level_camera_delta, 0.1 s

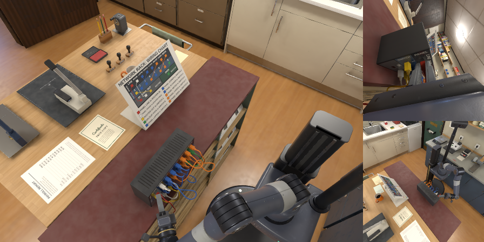R -87 1015 329, -27 0 96, 0 -100 0, 13. Base. Camera 2005, 0 82 58, 100 0 0

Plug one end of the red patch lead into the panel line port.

R498501502500500500488 B500500500
